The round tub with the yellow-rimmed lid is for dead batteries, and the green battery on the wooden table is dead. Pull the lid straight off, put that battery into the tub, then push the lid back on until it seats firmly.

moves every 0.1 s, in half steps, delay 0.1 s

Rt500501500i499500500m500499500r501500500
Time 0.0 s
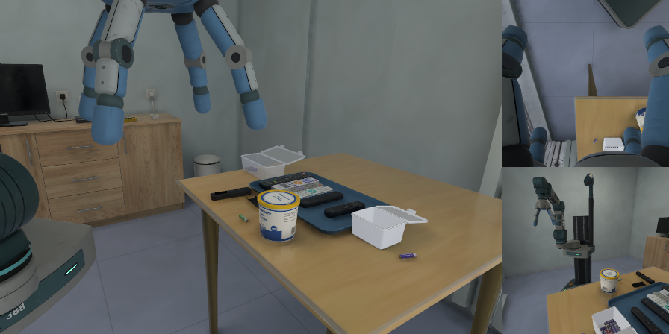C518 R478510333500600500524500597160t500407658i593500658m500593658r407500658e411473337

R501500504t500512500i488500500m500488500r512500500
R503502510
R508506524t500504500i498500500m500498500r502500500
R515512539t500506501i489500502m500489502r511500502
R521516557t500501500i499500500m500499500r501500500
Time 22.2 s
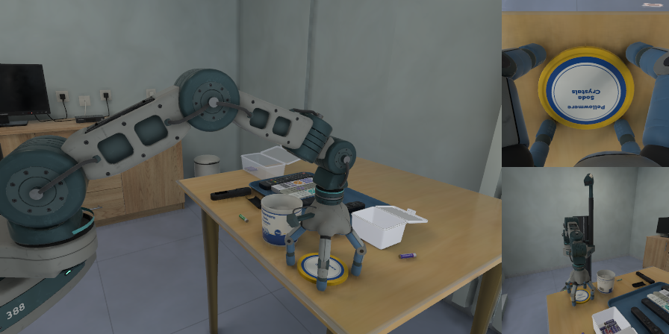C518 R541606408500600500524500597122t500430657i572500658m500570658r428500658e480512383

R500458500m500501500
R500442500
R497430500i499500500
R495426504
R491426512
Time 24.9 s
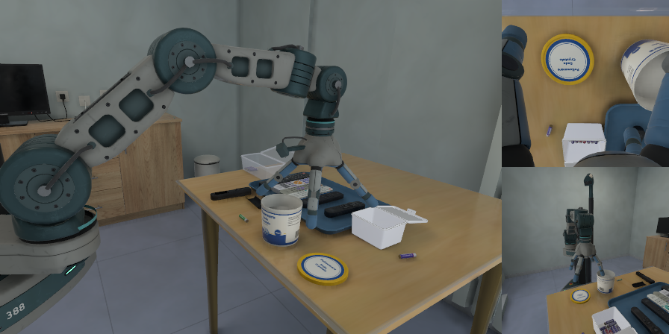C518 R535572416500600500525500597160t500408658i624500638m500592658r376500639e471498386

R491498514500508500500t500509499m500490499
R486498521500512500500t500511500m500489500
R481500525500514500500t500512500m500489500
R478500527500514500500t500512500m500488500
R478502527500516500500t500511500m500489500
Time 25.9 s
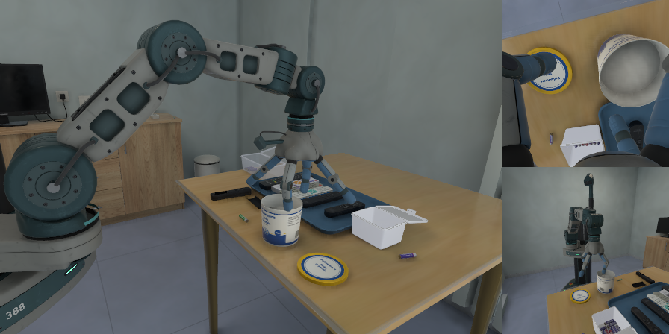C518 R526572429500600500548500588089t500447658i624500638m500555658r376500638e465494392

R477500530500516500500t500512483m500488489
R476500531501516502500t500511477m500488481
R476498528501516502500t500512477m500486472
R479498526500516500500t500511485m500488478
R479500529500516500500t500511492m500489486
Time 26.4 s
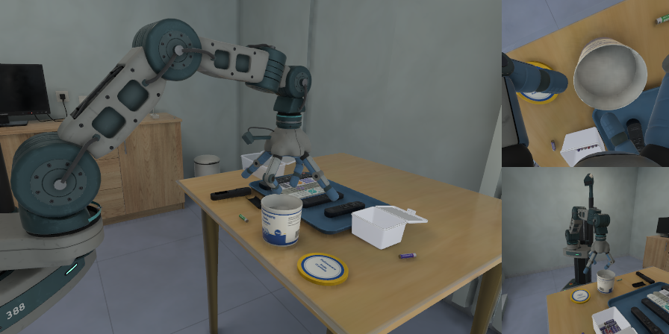C518 R521572436500600500560500580055t500464635i624500638m500538641r376500638e463493395

R477502530500516500500t500509497m500490494
R478500527500516500500m500493498
R478500527500516500500t500505500m500494500
R479502529500516500500t500501500m500498500
R477502530500516500500t500502499i499500500m500498499r501500500
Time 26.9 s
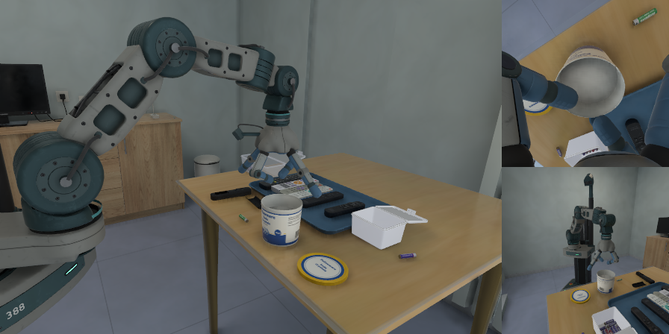C518 R514572444500600500572500569027t500478627i624500638m500524627r376500638e459492401

R477500530500516500500t500501500i500500499m500499500r500500499
R478500527500516500500t500502499i499500501m500497498r501500501
R478502527500516500500t500503498i496500504m500495497r504500504
R478502527500516500500t500500501i501500500m500500501r499500500e494504509
R479500529500516500500t500499501m500500501e494506509
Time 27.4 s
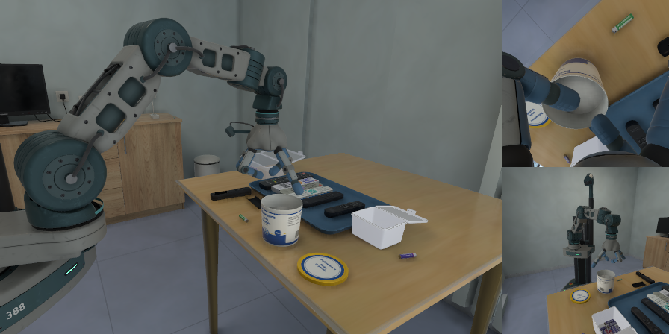C518 R509573451500600499581500558022t500480626i623500639m500521626r377500639e457492404

R478500527501516502500m500501502e493502513
R476502531503516500500
R477502530502516499500
R479504529500516500500
R479506529500516500500
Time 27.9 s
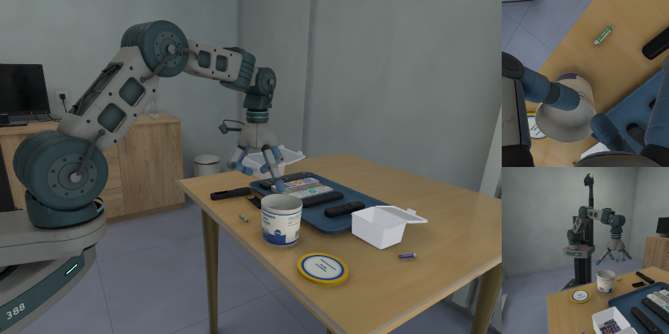C518 R503573459500600500589500545023t500479627i624500638m500521627r376500638e454492408

R479508529500516500500
R479510526500516500500
R479514526500516500500
R483516523500514500500
R486514518500510500500
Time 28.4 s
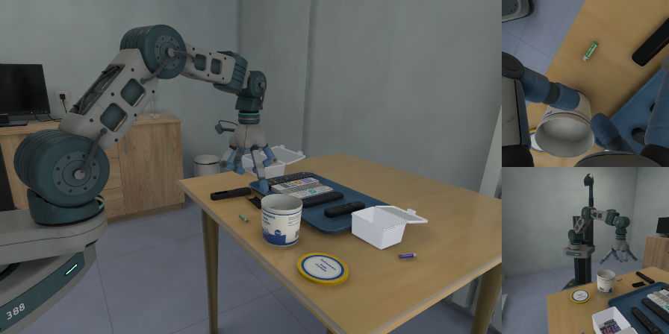C518 R498576467500600500595500531023t500479627i624500638m500521627r376500638e452494413

R490510513500508500500
R493506508501506502500
hold
R500500500
R500500500
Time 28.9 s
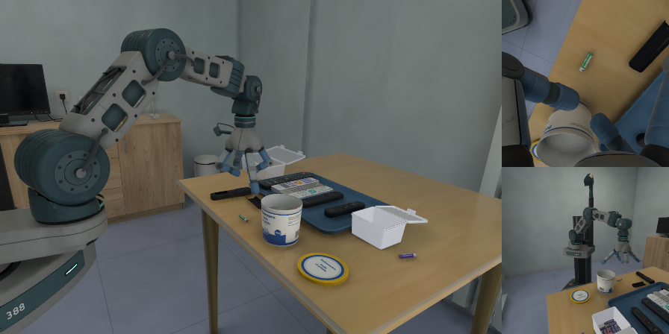C518 R495578470500600500597500524023t500479627i624500638m500521627r376500638e451495416

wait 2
Rt500504502i497500503m500497501r503500503
Ri493500506r507500506
Rt500504502
Rt500504502i493500506m500497501r507500506
Rt500504502i493500505r507500505
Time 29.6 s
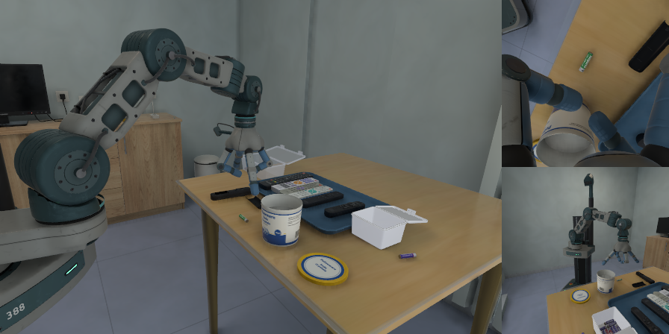C518 R495578470500600500597500524016t500483630i618500643m500518628r382500643e452495416

Rt500504502i493500505m500497501r507500505
Rt500504502i493500505m500497501r507500505
Rt500504502i493500505r507500505
Rt500504502i493500505m500497501r507500505
Rt500504502i493500505m500497501r507500505
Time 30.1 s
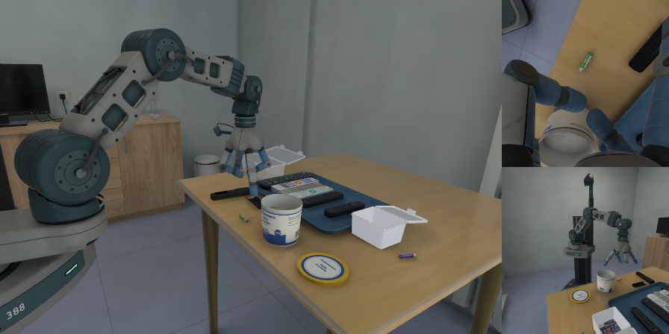C518 R495578470500600500597500524006t500490633i608500651m500514630r392500651e452495416

Rt500504502i492500504r508500504
Rt500504502i492500504m500497501r508500504
Rt500504501i492500504r508500504
R500502500t500502502i492500504m500497500r508500504
R500504500t500501503i492500504m500497501r508500504
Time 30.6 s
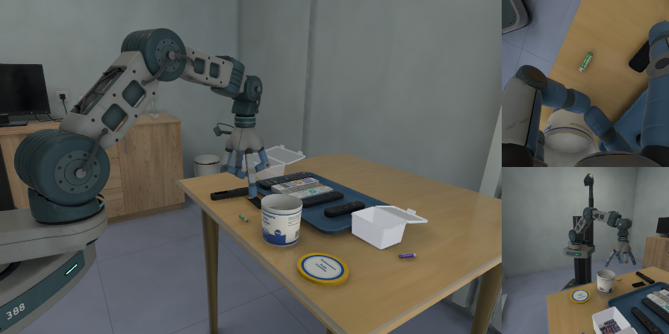C518 R495578470500600500597500524000t500495636i598500657m500511631r403500657e452495416

R500506500t500499504i492500503r508500503
R499508498t500499504i492500503r508500503
R499512498t500498504i492500503m500497500r508500503
R499516498t500498504i492500503r508500503
R500516500t500497504i492500503m500497500r508500503
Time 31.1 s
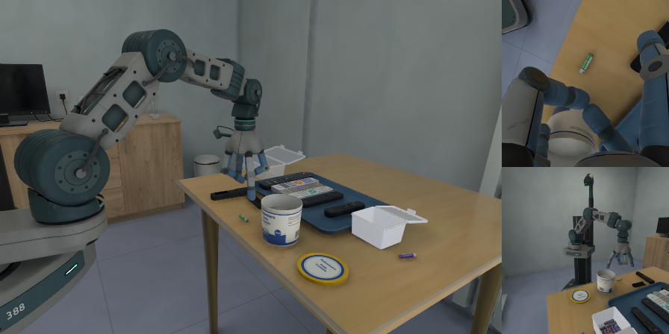C518 R495581470500600500597500524000t500492643i585500662m500508633r415500662e452495416

R500514500t500497504i493500502m500497500r507500502
R500516500t500497504m500497500
R500516500t500497504m500497500
R500516500t500496504i497500501m500497500r503500500
R499514498t500496504i497500501r503500500
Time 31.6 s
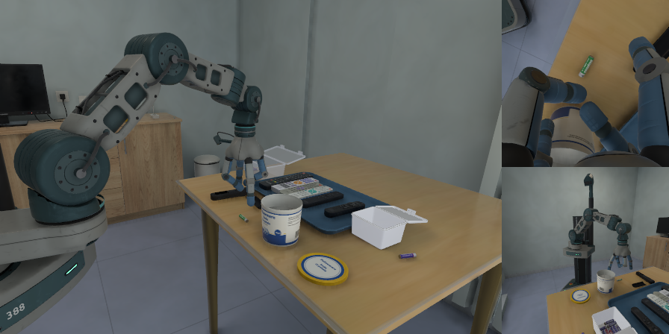C518 R495585470500600500597500524000t500488649i578500664m500504633r423500664e453497417

R499514498t500496504m500498501r503500501
R500514500t500496504i499500500r505500501
R500516500t500496504m500500502
R500516500t500496503m500501502r502500500
R500514500t500496503i499500500m500501502r502500500
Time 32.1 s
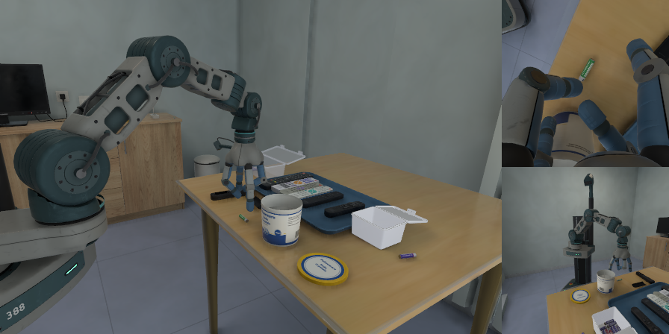C518 R495589470500600500597500524002t500482655i575500665m500503634r428500665e453497417

R500514500m500501502r502500500
R499516498t500498502i498500500m500501503
R499516498r502500500
R500514500i498500500m500501502r502500500
R500510500i498500500m500502503r502500500
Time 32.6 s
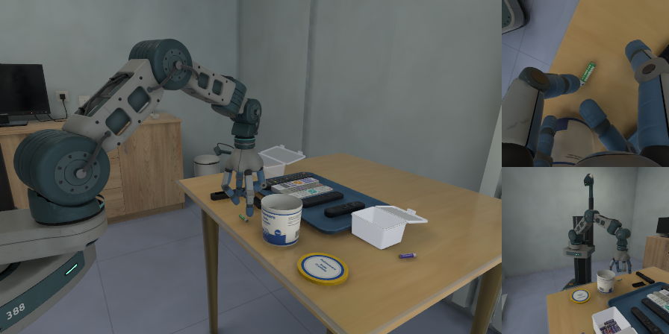C518 R495593470500600500597500524007t500478658i573500665m500504638r430500665e454499418

R500506500i497500500r502500500
Rr502500500
Ri497500500m500502503r502500500
Ri497500500r502500500
Ri497500500r502500500
Ri497500500m500502503r502500500
Ri503500499m500497500r497500499
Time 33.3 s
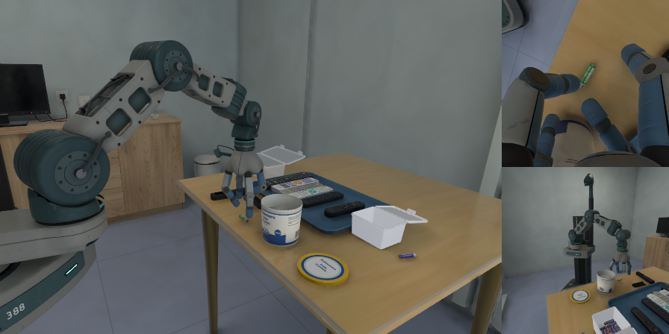C518 R495595470500600500597500524011t500478658i567500665m500508643r435500665e454499418

Ri497500500m500502503r502500500
Ri496500500r503500500
Rm500504503
Ri496500500m500503503r503500500
Ri496500500m500503503r503500500
hold
Ri497500500m500502502r502500500
Ri497500500m500502502r502500500
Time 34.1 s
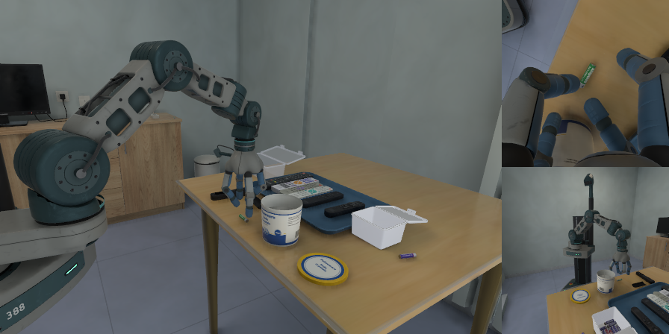C518 R495595470500600500597500524015t500478658i561500665m500512648r439500665e454499418

Rm500502502
Rm500502502r502500500
Ri498500499m500502502
Rm500502502
hold
Ri498500500
R499502498i498500500m500501501
R500502500500498500500m500501501
R500502500500496500500i498500500
R500504500500494500500m500501501
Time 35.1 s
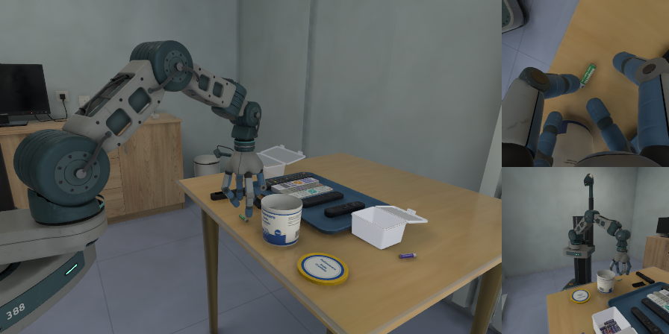C518 R495595470500600500597500525018t500478658i556500664m500515652r441500665e454500418

R499504498500492500500m500502501
R500504500500492500500
R500506500500492500500
R500506500500492500500m500501501
R500506497500492500500
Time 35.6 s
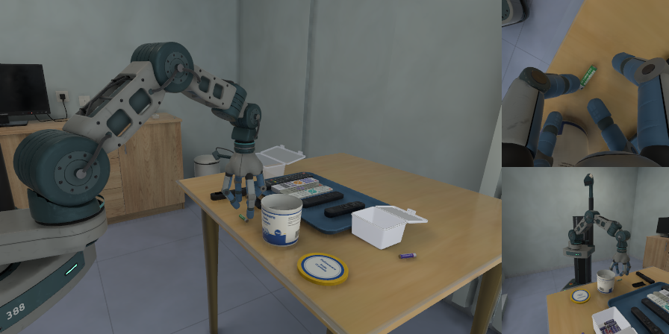C518 R495596470500600500595500532020t500478658i555500664m500517653r441500665e454500419

R500506497500492500500
R500506500500492500500m500501501
R500506500500492500500
R499504498502494499500
R499504498502494499500m500501501
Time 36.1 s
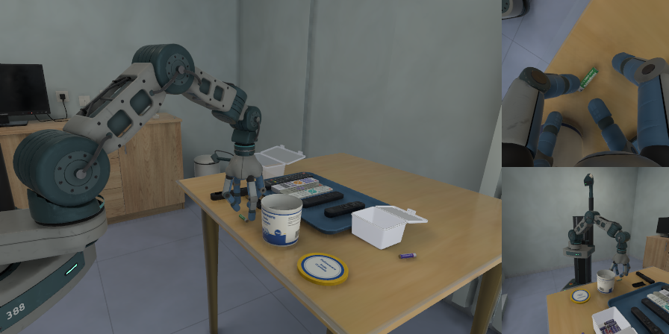C518 R495598469500600500592500539021t500478658i555500664m500518654r441500665e455501419

R500504500500492500500
R500506500498492501500
R502504499500492500500m500501501
R500504500500492500500
R500506500500492500500
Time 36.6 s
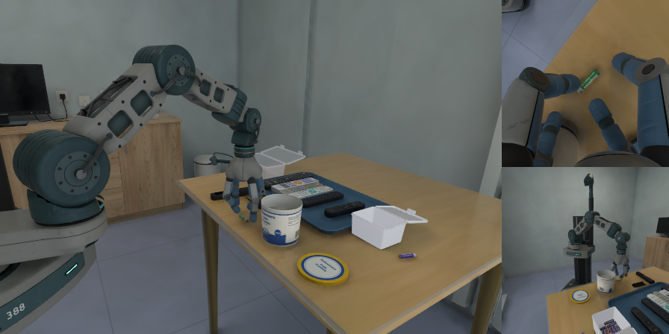C518 R495599469500600500589500545023t500478658i555500664m500520656r441500665e455501419

R500506500500492500500m500501501
R500506500500492500500
R500504500500494500500m500501501
R500504500500496500500m500501501
R500502500m500501501
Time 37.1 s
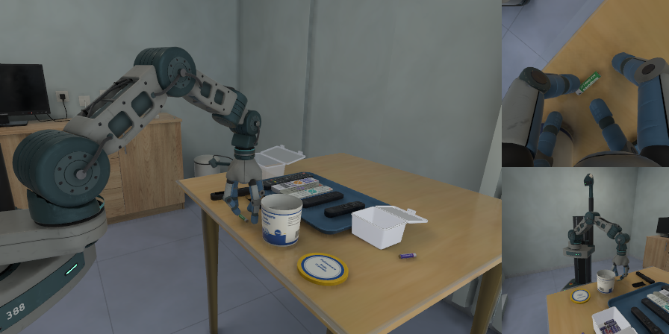C518 R495601470500600500586500551024t500478658i555500664m500521657r441500665e455502419

R500500500500498500500
hold
hold
R497498502i498500499r501500499
R493496508
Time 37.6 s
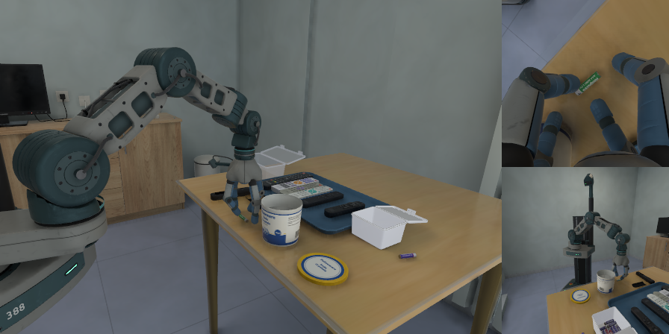C518 R495601470500600500585500552025t500478658i555500664m500522658r441500665e456502419

R485494517r501500499
R481492522i497500499r503500500
R485494519r504500500
R490496513i497500499
Ri497500499
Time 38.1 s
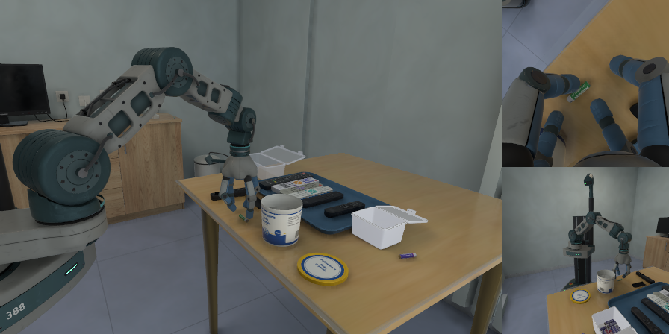C518 R491599474500600500585500552025t500478658i551500662m500522658r444500664e454502421

R498498501i497500499r502500499
Ri497500499
Ri497500499
Rt500499500m500501500r501500499
Rt500490503i505500501m500510503r495500500
Rt500471506i522500502m500532507r481500500
Rt500451506i536500500m500549506r471500498
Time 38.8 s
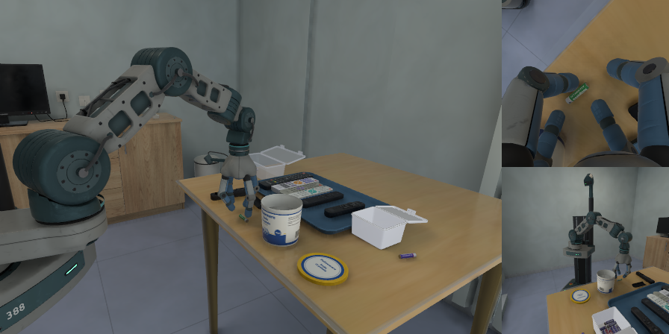C518 R491599474500600500585500552034t500473659i549500661m500526659r445500663e453502422

Rt500449500i537500497m500552500r467500495
Rt500461496i528500495m500541495r474500494
Rt500474493i517500495m500530493
Ri509500497
hold
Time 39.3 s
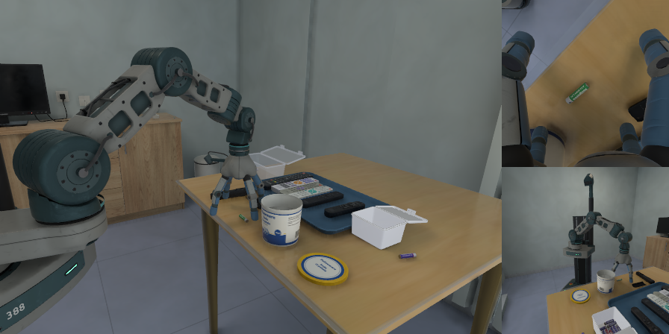C518 R491599474500600500585500552157t500411659i590500658m500588660r408500658e453502422

Rt500503499i495500500m500497499r505500500
Rt500511499i489500500m500489499r512500500
Ri489500500r512500500
Rt500511499i490500499m500490499r511500499
Rt500512500i490500499m500489499r511500499
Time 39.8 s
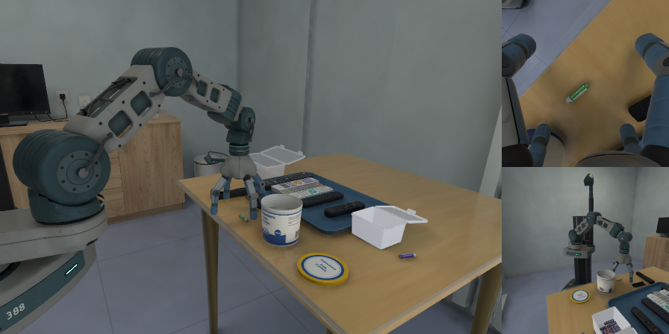C518 R491599474500600500585500552145t500418657i582500658m500582658r418500658e453502422

Rt500513501i489500500m500488500r511500500
Rt500513500i489500500m500488500r512500500
Rt500512500i488500500m500488500r513500500
Rt500511500i489500500m500488500r512500500
Rt500512500i489500500m500488500r512500500
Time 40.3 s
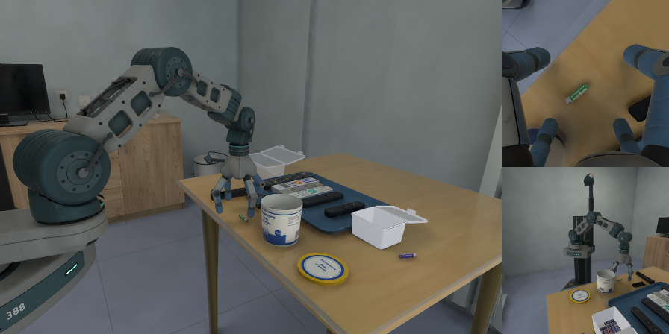C518 R491599474500600500585500552107t500439658i565500658m500564657r436500657e453502422

Rt500512500i488500500m500488500r512500500
Rt500512500i488500500m500488500r512500500
Rt500512500i488500500m500488500r512500500
Rt500512500i488500500m500488500r512500500
Rt500506500i488500500m500488500r512500500
